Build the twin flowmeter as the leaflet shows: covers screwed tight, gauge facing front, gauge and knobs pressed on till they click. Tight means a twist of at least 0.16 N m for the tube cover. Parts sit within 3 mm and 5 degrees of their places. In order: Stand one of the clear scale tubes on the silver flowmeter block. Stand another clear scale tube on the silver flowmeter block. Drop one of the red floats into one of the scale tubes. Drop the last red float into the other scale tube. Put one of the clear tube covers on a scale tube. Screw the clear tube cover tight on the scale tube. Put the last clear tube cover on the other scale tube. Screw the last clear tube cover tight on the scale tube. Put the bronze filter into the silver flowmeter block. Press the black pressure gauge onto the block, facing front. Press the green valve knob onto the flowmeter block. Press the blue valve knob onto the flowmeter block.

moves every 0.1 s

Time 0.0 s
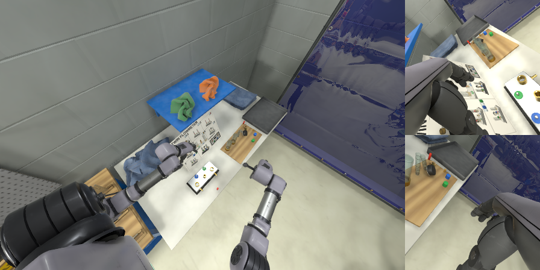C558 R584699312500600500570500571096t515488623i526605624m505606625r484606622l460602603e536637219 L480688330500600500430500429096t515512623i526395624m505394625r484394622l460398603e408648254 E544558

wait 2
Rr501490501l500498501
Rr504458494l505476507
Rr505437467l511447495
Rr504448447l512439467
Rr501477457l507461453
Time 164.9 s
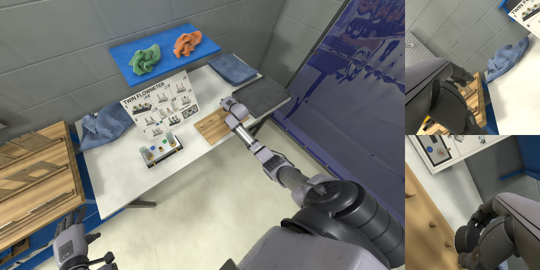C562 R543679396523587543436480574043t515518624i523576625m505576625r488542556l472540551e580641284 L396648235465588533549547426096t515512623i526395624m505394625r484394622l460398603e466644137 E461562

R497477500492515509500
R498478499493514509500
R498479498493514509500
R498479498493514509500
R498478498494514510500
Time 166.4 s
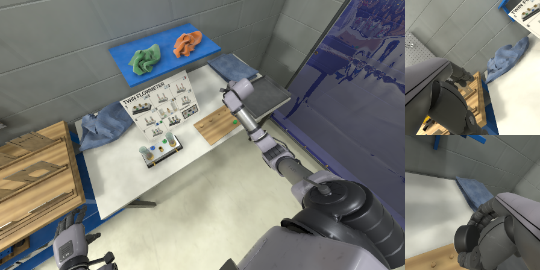C562 R539646391485598516519487597043t516518624i523577625m505576625r488543556l472540550e579635294 L396648235465588533549547426096t515512623i526395624m505394625r484394622l460398603e466644137 E461562

hold
Rt502525494
hold
B500501501
B498508508
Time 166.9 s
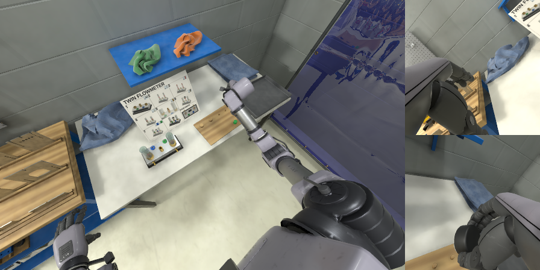C562 R539645391485598516520487597043t516518624i523577625m505576625r488543556l472540550e580635294 L396648235465588533549547426096t515512623i526395624m505394625r484394622l460398603e466644138 E461562

B495520521
B492534536
B489545547
B486553554
B484557559
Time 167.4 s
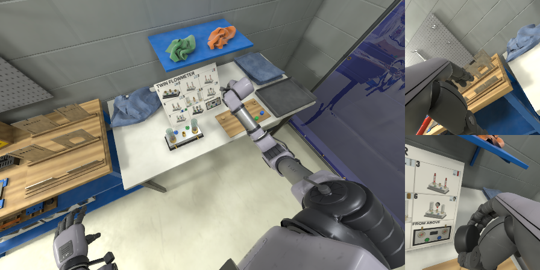C562 R539645391485598516520487597043t516518624i523577625m505576625r488543556l472540550e583635295 L396648235465588534549547426096t515512623i526395624m505394625r484394622l460398603e467644141 E461562

B484557560
B486552555
Rt501525494 B489544546
B492533535
B495520522
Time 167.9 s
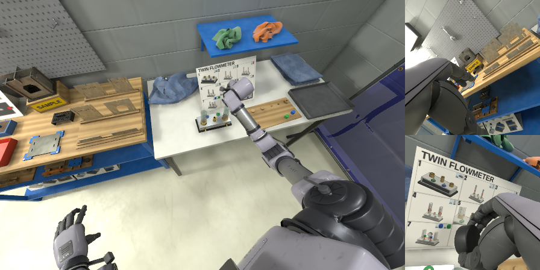C562 R539646391485598515520488597043t515518624i523576625m505576625r488543556l472540550e581635295 L396648235465588533548547426096t515512623i526395624m505394625r484394622l460398603e467644139 E461562

hold
hold
hold
hold
hold
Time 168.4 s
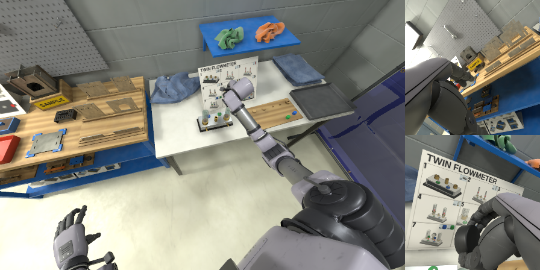C562 R539645391485598516520488597043t515518624i523576625m505576625r488543556l472540550e579635294 L396648235465588533549547426096t515512623i526395624m505394625r484394622l460398603e467644137 E461562

hold
hold
R499497498500504503500
R497495496501507506500
R495497492502510508500
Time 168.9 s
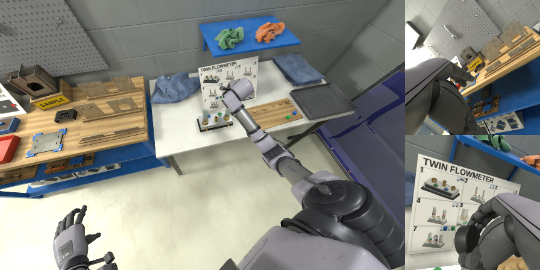C562 R538644390480596518528488595043t515518624i523576625m505576625r488543556l472540550e579635294 L396648235465588533549547426096t515512623i526395624m505394625r484394622l460398603e466644137 E461562

R492500488502513510500
R491501487503514511500
R491502487503514511500
R491503488504514511500
R491505489505514511500
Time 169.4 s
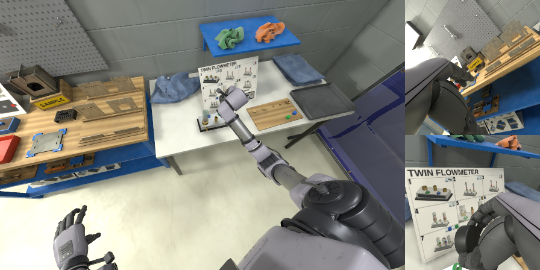C562 R533645384467589532554490584043t515518624i523576625m505576625r488543556l472540550e575641286 L396648235465588533549547426096t515512623i526395624m505394625r484394622l460398603e466644137 E461562

R491507488505514510500
R491508488506514509500
R491509488506514509500
R492511489507514509500
R493512491508514509500
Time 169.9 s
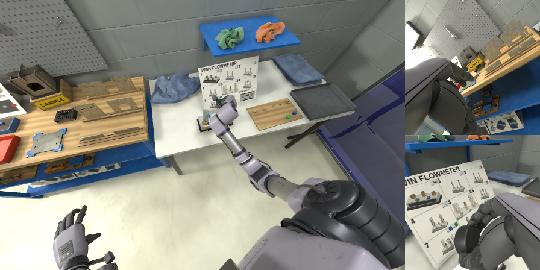C562 R528649378463578551576493565043t514518624i523576625m505576625r488543556l472540550e565647274 L396648235465588533549547426096t515512623i526395624m505394625r484394622l460398603e467644138 E461562

R494513491508514509500
R494514493508514508500
R495516494509514507500
R496516495510514506500
R498516496510514506500
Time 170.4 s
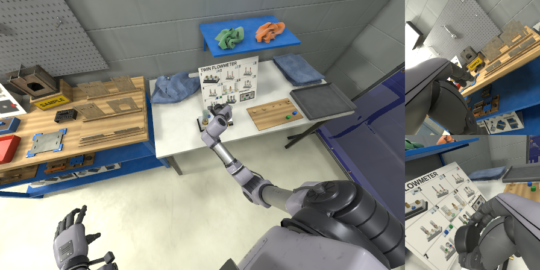C562 R525657375470562572591495541043t514518624i523576625m505576625r488543556l472540550e557650264 L396648235465588533549547426096t515512623i526395624m505394625r484394622l460398603e467644138 E461562

R498516498510514506500
R499517498510513505500
R499517499508510504500
R499515499504506502500t504525494
R499509500502502501500
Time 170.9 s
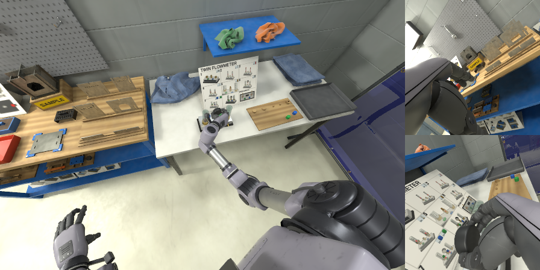C562 R525665375481550585597497523043t515518624i523576625m505575625r488543556l472540550e552650261 L396648235465588533549547426096t515512623i526395624m505394625r484394622l460398603e467644137 E461562

hold
hold
hold
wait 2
R501500501
hold
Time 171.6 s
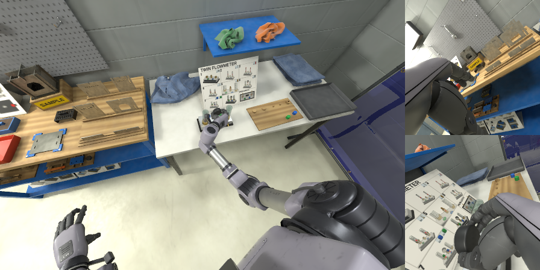C562 R525665375480550585597498524043t516518624i523576625m505575625r488543556l472540550e553650261 L396648235465588533549547426096t515512623i526395624m505394625r484394622l460398603e466644137 E461562

hold
hold
R500500500502501499500
R500501501503502499500
R500502501502501499500
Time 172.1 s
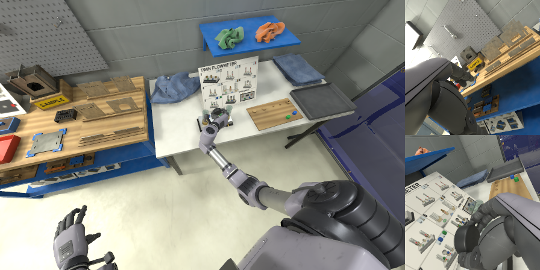C562 R525665376482548586597496522043t516518624i523576625m505575625r488543556l472540550e552650262 L396648235465588533549547426096t515512623i526395624m505394625r484394622l460398603e466644137 E461562

R500503500501501499500
R501504500
R500506500501500500500
R500507500t502525494
R500506500
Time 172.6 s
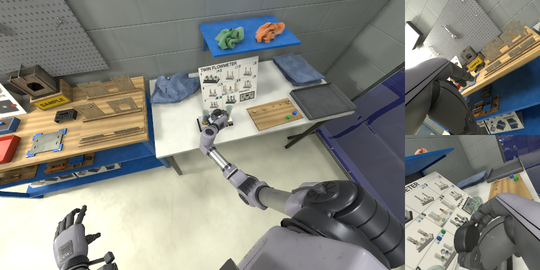C562 R525668376483546587597495522042t516518624i523576625m505575625r488543556l472540550e552650262 L396648235465588533549547426096t515512623i526395624m505394625r484394622l460398603e466644137 E461562

hold
hold
hold
R501502500
R501504500
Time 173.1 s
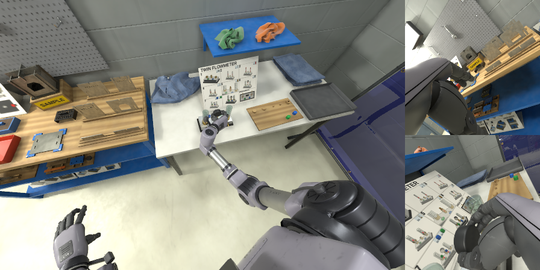C562 R525669376483546587597495522042t516518624i523576625m505575625r488543556l472540550e553650262 L396648235465588533549547426096t515512623i526395624m505394625r484394622l460398603e467644137 E461562

R501505500
R501504500t500526494
R500504501
R500504501
R501505500
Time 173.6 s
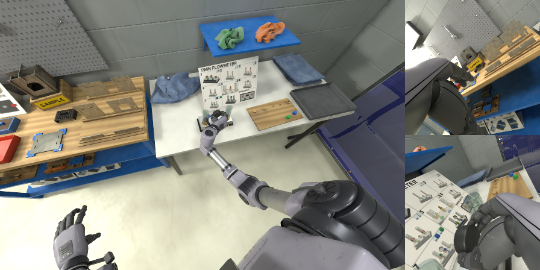C562 R525671375483546587597495522042t516518624i523576625m505575625r488543556l472540550e553650262 L396648235465588533549547426096t515512623i526395624m505394625r484394622l460398603e467644137 E461562

R501505501
R502505501
hold
R501505501m500490497
hold
Rt500522495i500489498m500491498
R501504501t499517497i500492499m500494499
R501503501t499513498i500494499m500496499
R501502501t498510499i500495500m500497500
R500501501t498508499i500497499m500498500
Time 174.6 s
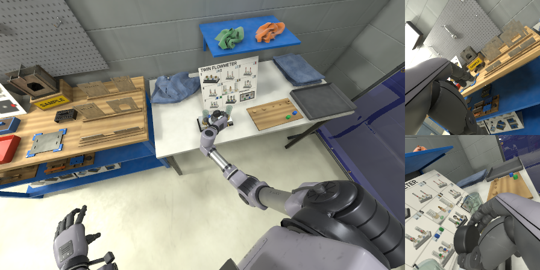C562 R525671375483546587597495522044t515517624i523576625m505575625r488543556l472540550e553650262 L396648235465588533549547426096t515512623i526395624m505394625r484394622l460398603e467644137 E461562

Rt499507499m500499500r500500501l500500501
R500500501t500506500i500498500m500499500
Rr500499502l500499502
R501499501t500505500i500498500m500499500r500499503l500499502
R501498501l500499503
R500497501t500505499r500499503
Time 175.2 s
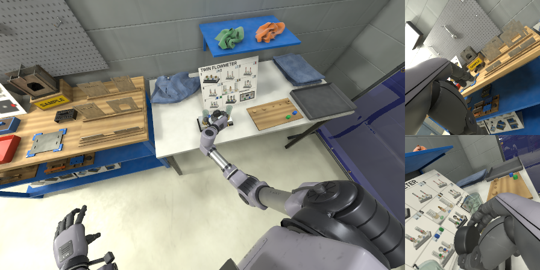C562 R525670376483547587597495522045t514516625i523576625m505576625r488542559l473539554e553650262 L396648235465588533549547426096t515512623i526395624m505394625r484394622l460398603e466644137 E461562

R500497501t501505499i500499500l500499502
Rm500499500
R501498500t502505500r500500501
R501498500l500500501
Rt503505500r500500501
hold
Rt502504500m500499500
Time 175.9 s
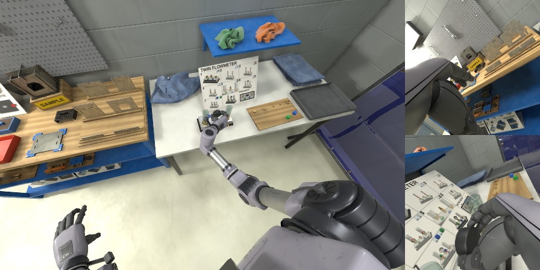C562 R526670376483546587597495522046t514515625i523576625m505576626r489541562l473538556e553650262 L396648235465588533549547426096t515512623i526395624m505394625r484394622l460398603e466644137 E461562

Rt500501500m500499500
R500499501499500501500t499500500i500501500m500501500
Rt499499500
R500500500500500500500i500502500m500501500
Rt500499500i500502500m500501500
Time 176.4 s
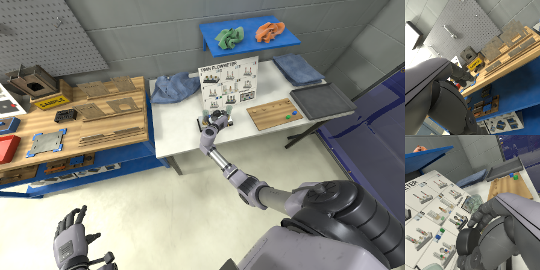C562 R526669376483547587597495522049t514514625i523577625m505577626r489541562l473538556e553650262 L396648235465588533549547426096t515512623i526395624m505394625r484394622l460398603e466644137 E461562

Rt500497500i500504500m500503500
R500500500t500495500i500505500m500506500r500500501l500500501
Rt501497500r500499503l500499502
R500498500l500499503
R500491500r500500503
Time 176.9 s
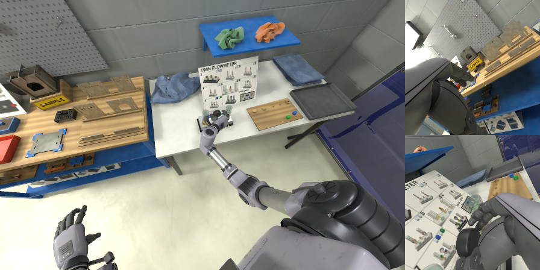C562 R526669376483547587598495522058t514510625i524582625m505583626r489540564l473538558e553650262 L396648235465588533549547426096t515512623i526395624m505394625r484394622l460398603e466644137 E461562

R501483500t501502499i500498500m500497499r500500502l500500502
R500478500500499499500t501505499i500495500m500494499
R500478500499497499500t500508500
R501480500496493499500t500505500i500495500m500495500
R503480501493488498500t500504500i500495500m500496500
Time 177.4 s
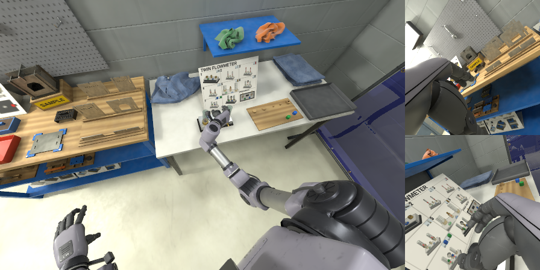C562 R526658375477551583595495530044t515517624i523577625m505576625r489540566l473538560e554650261 L396648235465588533549547426096t515512623i526395624m505394625r484394622l460398603e466644137 E461562

R504478502492485497500t500504500m500496500
R504478503492484496500t501500500i500499500m500500501
R505478503493484495500t500507499i500497499m500497499r500500499l500500499
R507478503493484495500t500501500i500499500m500499500r500500501l500500499
R509479503493485495500t500503500i500498500m500498500r500501500
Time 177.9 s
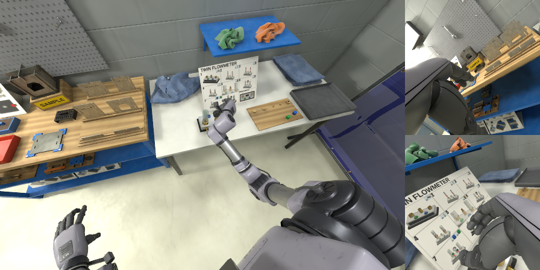C562 R528646376459564565582495558036t515522624i523573625m505573625r489540566l473538559e565650266 L396648235465588533549547426096t515512623i526395624m505394625r484394622l460398603e466644137 E461562

R510480503493484494500t501510498i500495499m500495499r500500498l500500499
R514488504493484493500t500499500i500501500m500500501r500500499l500500501
R517496505494484493500m500501500r500499501
R518504505494485493500i500503501m500503501
R515510504494485493500r500500501
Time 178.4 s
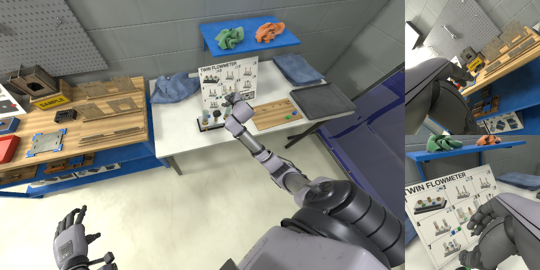C562 R536644378452577542560494580037t515521624i523573625m505572625r489540566l473538560e587643276 L396648235466588534549547426096t515512623i526395624m505394625r484394622l460398603e466644137 E461562

R511511503496487494500
R508509502497491496500
R504505501
R501501500500499500500
hold
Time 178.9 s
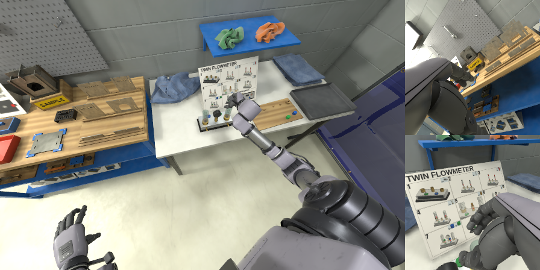C562 R539647378451580534550494586037t515521624i523573625m505573625r489540566l473538560e598637279 L396648235465588533549547426096t515512623i526395624m505394625r484394622l460398603e466644137 E461562

hold
B500499499
B504495491
B511489478
B518481462
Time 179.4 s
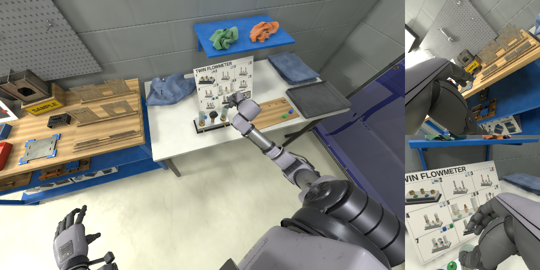C562 R539647378451580534550494586037t515521624i523573625m505573625r489540566l473538560e597637279 L396648235465588533548547426096t515512623i526395624m505394625r484394622l460398603e467644135 E461562

B524474449
B529469439
B531466433
B532465430
B531466433
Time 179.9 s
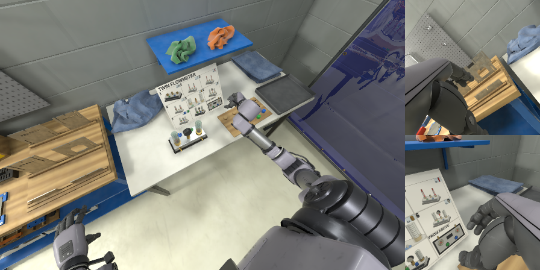C562 R539647378451580534550494586037t515521624i523573625m505573625r489540566l473538560e597637278 L396648235465588533549547426096t515512623i526395624m505394625r484394622l460398603e468644134 E461562

B528469440
B524474448
B517481462
B510489477
hold
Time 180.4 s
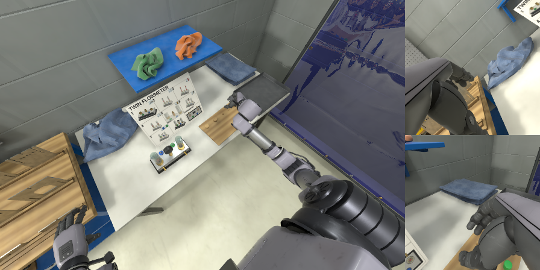C562 R539647378451580534550494586037t515521624i523573625m505573625r489540566l473538560e598637279 L396648235465588533549547426096t515512623i526395624m505394625r484394622l460398603e467644137 E461562

hold
hold
hold
hold
hold
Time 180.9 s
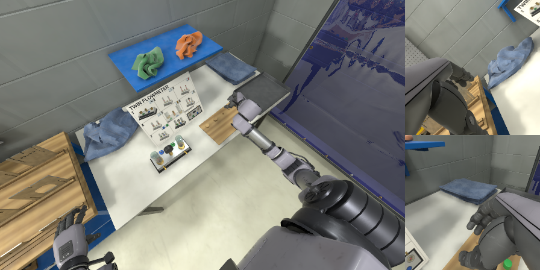C562 R539647378451580534550494586037t515521624i523573625m505573625r489540566l473538560e598637279 L396648235465588533549547426096t515512623i526395624m505394625r484394622l460398603e466644137 E461562

hold
R506505502499496498500
R512511503498492496500
R518517504497489494500
R521521505497487493500
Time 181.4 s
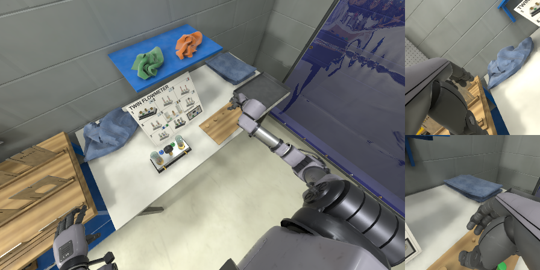C562 R544653379453585525538493592037t515521624i523573625m505573625r489540566l473538560e607632280 L396648235465588533549547426096t515512623i526395624m505394625r484394622l460398603e466644137 E461562

R523522506498485492500
R524522506498485492500
R522521505498485492500
R520522504499485492500
R520523504500485491500
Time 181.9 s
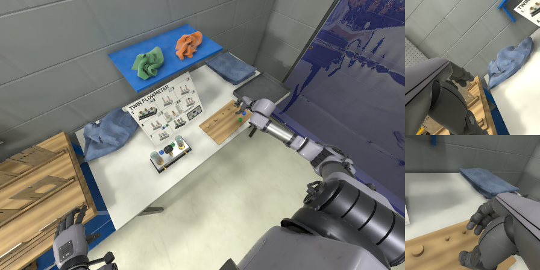C562 R557666381462592510509493599037t515521624i523573625m505573625r489540566l473538560e619620283 L396648235465588533549547426096t515512623i526395624m505394625r484394622l460398603e466644137 E461562

R520523503500485491500
R520525503500485492500
R519527504501485492500
R516527503502486491500
R512526502502486492500
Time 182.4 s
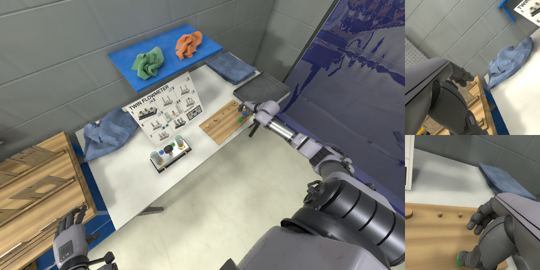C562 R567680383476597503480492598037t515521624i523573625m505573625r489540566l473538560e618620284 L396648235465588533549547426096t515512623i526395624m505394625r484394622l460398603e466644137 E461562

R508525501501488493500
R504519501501492495500
R501510500
R500503500501499499500
hold
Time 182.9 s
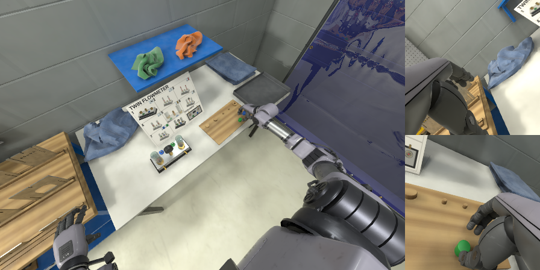C562 R569687383481598502469492595037t515521624i523573625m505573625r489540566l473538560e614624284 L396648235465588533549547426096t515512623i526395624m505394625r484394622l460398603e466644137 E461562

hold
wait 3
R499500499
hold
hold
hold
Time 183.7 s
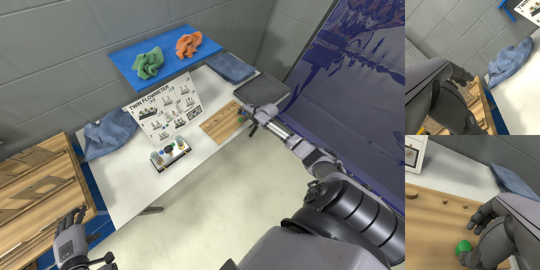C562 R569687383481598502469492595037t515521624i523573625m505573625r489540566l473538560e614624284 L396648235465588533549547426096t515512623i526395624m505394625r484394622l460398603e466644137 E461562

R500509501
R501517502t500501500i500498500m500498500
R500519501t500505500i500495500m500495500
R500516500m500495500
R500510499i500495500m500495500
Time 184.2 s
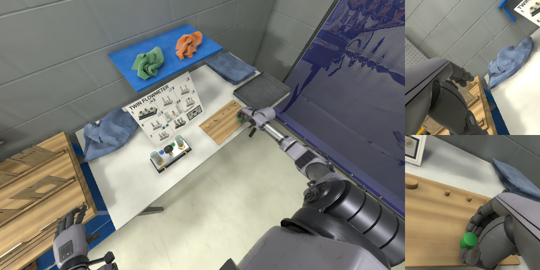C562 R569695383481598502469492595028t515525624i522568625m505568625r489540566l473538560e609628284 L396648235465588533549547426096t515512623i526395624m505394625r484394622l460398603e467644137 E461562

R500503499t500503500i500495500m500495500
Rt500503500i500495500m500495500
Rt500503500i500495500m500494500
Rt500504500i499495500m500494500
R500499501t500499500i500497500m500494500
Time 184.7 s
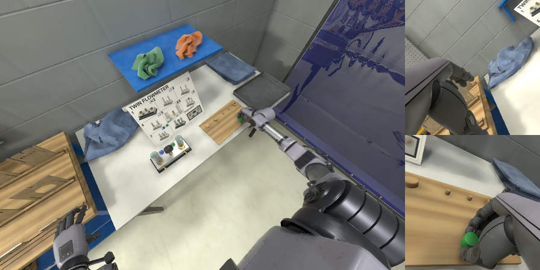C562 R569695383481598502469492595020t515527624i522562626m505561626r489540566l473538560e608629283 L396648235465588533549547426096t515512623i526395624m505394625r484394622l460398603e466644137 E461562

R500494501t500504499i500498499m500498499
R500489500t501512497i500496498m500497497r500500497l500500498
R501486500t502519494i500494497m500495496
R500486500t501518495i499493498m500493497r500500497l500500497
R500490500499500500500i499491498m500492497r500500497
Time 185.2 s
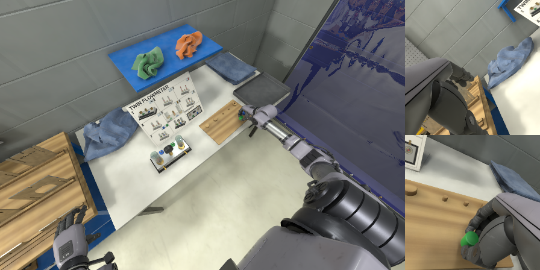C562 R569689383481598502469492595017t515529624i522562625m505561625r489540563l473538557e612625284 L396648235465588533549547426096t515512623i526395624m505394625r484394622l460398603e466644137 E461562

Rt501515496r500500497l500500498
Rm500491496r500500497l500500498
Ri499491497r500500497l500500498
R498500500
R489499499500496500500m500492497r500501497l500501498
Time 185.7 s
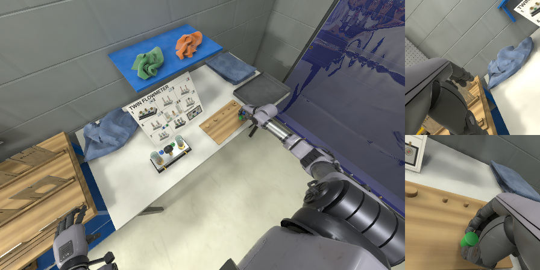C562 R568689383481598501469493595017t515529624i522561625m505560625r489540559l473538554e612625284 L396648235465588533549547426096t515512623i526395624m505394625r484394622l460398603e466644137 E461562

R477497497500491500500
R465495495501486500500
R457494494501483500500r500501499l500501498
R455494493500482500500
R454494493500481500500
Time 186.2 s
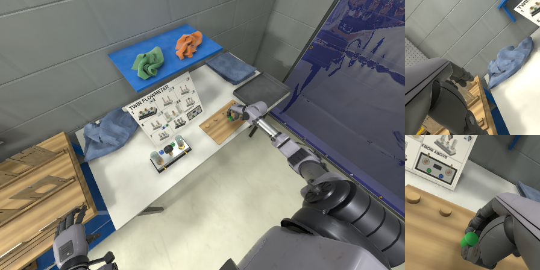C562 R547686380482598497443492582017t515529624i522561625m505560625r488542556l472539552e603630287 L396648235465588533549547426096t515512623i526395624m505394625r484394622l460398603e467644138 E461562

R455493493500482501500t502517495r500501499l500501499
R456493493500482501500
R455494492500482500500
R454494491500482500500
R455494489500482500500
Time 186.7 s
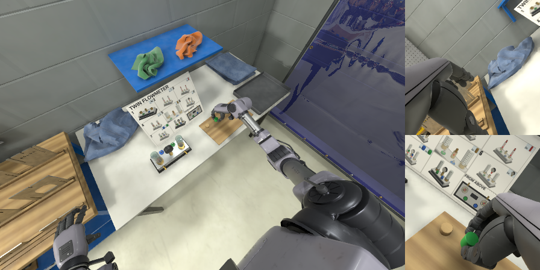C562 R522683375483598491419491557017t515529624i522561625m505560625r488543555l472540551e585635292 L396648235465588533549547426096t515512623i526395624m505394625r484394622l460398603e467644138 E461562

R456494487500482500500
R457494484500482500500
R457494482500482500500
R459494480500482500500
R460493479500483501500
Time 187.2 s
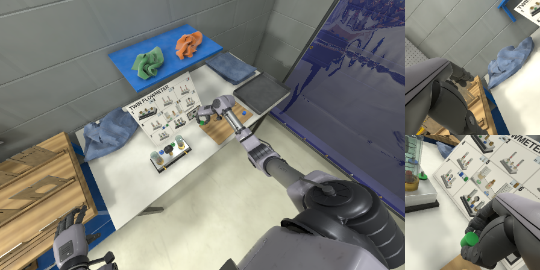C562 R499679365487598487404491526017t515529624i522561625m505560625r488543555l472540551e564636294 L396648235465588533549547426096t515512623i526395624m505394625r484394622l460398603e467644138 E461562

R460493477500482501500
R462493476500482500500
R463494475500482500500
R464495473500482500500
R465495471500483500500
